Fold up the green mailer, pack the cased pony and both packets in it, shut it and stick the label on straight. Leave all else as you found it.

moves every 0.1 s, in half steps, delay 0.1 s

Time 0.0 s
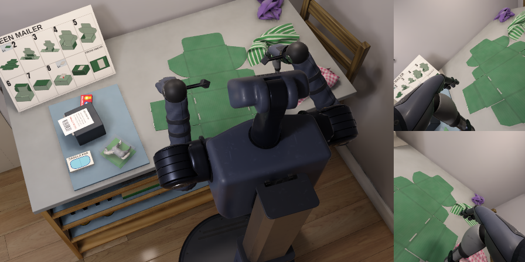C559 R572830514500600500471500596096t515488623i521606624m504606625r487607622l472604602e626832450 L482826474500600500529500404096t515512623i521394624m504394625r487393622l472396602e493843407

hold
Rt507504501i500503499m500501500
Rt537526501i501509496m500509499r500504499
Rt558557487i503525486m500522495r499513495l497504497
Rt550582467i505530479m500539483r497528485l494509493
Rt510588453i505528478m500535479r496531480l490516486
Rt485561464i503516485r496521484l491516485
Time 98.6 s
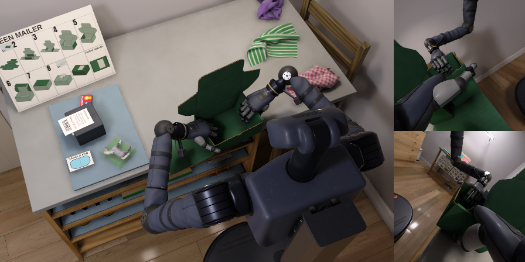C559 R557873485479597488417476450022t515536623i520573625m504574624r487573621l472573609e640848454 L513877460529596507413529460000t595428572i520421626m503417625r487419621l467418610e470853374

Rt502519493i500491498m500497499r500498500
R492500501t500502500i500499500m500499500r500499500
R490498500497502503500t500499500i500501500m500501500r500502500l500502500
R488500498495502506500t500498499i500503500m500503500r500503500l500503500
R487502500494500508500t500499499i500505500m500505500r500505500l500505500
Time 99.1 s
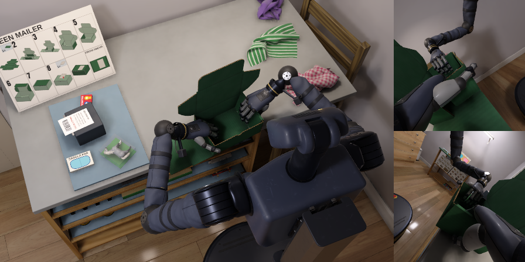C559 R556873485479597488417475451026t515532624i521573625m504574624r487573621l472573609e640849454 L513877460529596507413529460000t595428572i520421626m503417625r487419621l467418610e470853374

R487504500495500509500t500493499i500507500m500508500r500507500l500507500
R487506497494500511500t500486499i500510500m500511500r500508500l500506500
R487506497492500509500t500485499i500509500m500508500
R489506501494498508500t501487500i500507500m500503501
Rt500494501i500498501m500498501
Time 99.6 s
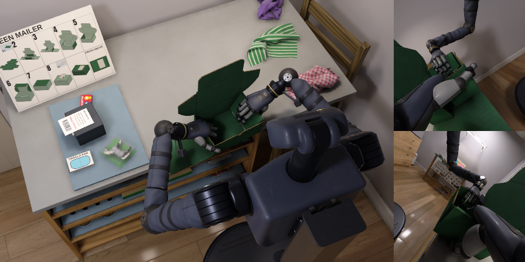C559 R554872483470594483419466452055t515516623i521586625m504586625r487584621l472582609e639850452 L513877460529596507413529460000t595427572i520421626m502417625r487419621l467418610e470853374

Rt500499501i500495500m500495500
Rt499501501m500499500
Ri500501500m500501500
Rt507493500i500495500m500495500r500494500l500495500
Rt514483501i501490501m500491501r499490501l499486501
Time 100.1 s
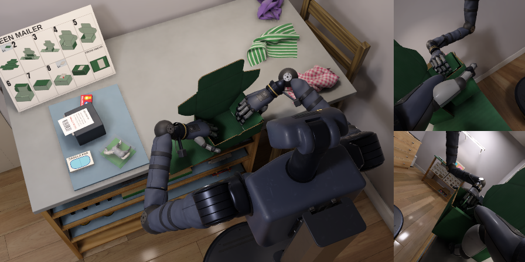C559 R553872483469593482420464452055t516514624i521585625m504585625r487584621l473582609e639850452 L513877460529596507413529460000t595427572i520421626m502417625r487419621l467418610e470853374

R497510503t513477499i503487500m499488499r498486499l499486500
Rt514472496i504486499m499487498r499486498l500486499
Rt514469492i502484497m500487498r500487497l501486498
Rt513471491i500485497m501489499r501487497l502487497
Rt513473489i498487497m501489498r502489497l503487496
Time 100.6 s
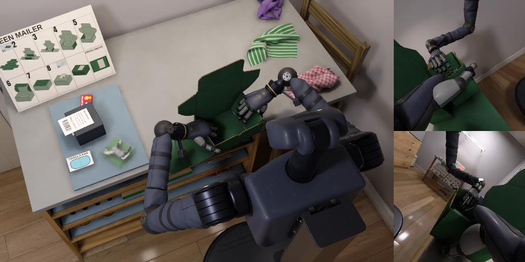C559 R552871483469593483420464451054t529499625i525568625m503569624r486567620l472563609e638850453 L513877460529596507413529460000t594427572i520421626m502417625r487419621l467418610e470853374

Rt515475486i498491498m501489497r502490498l503488496
Rt517479485i498493498m501489497r502490498l504489495
Rt518485484m501489496r501490497l506490494
Rt518494487m500492497r501491497l507491494
Rt517500491m500490496r501490495l507491494
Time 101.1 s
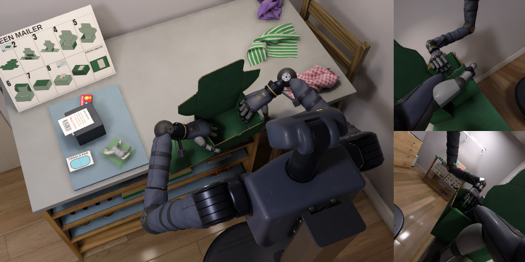C559 R552872483469594483420465451069t553468608i522553621m505552621r488551617l473550605e638850453 L513877460529596507413529460000t594427572i520421626m502417625r487419621l467418610e470853374

Rt514503495m501489494r502489495l506491495
Rt508503498i498487493m501488491r502488491l505490493
Rt512503494m502488491r501488491l505490493
Rt513502491i499488493m501492493r500490492l504491493 Lt499500502i501498499m503509499
Rt513502490i500490493m500493495l503491492 Li501498499m504512498
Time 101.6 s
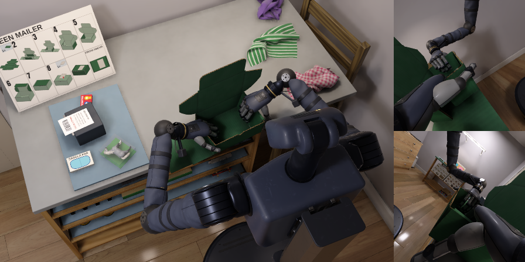C559 R552872482469593482421464451056t574472599i520544617m505543616r489542612l479542600e638851452 L513877460529596507413529460000t593426572i520421626m502412626r487419621l467418610e470853374

Rt512501488i500491493m500495496r501492494l504493493 Li502498499
Rt512502488m500495496r501493494l504495494 Li501500500m502513499
Rt510503490m500494495r501493494l503497495 Li500502501
Rt509503491m500494495r502493494l503499496 Li498504501m501512499
Rt509504488m499494494l502501497
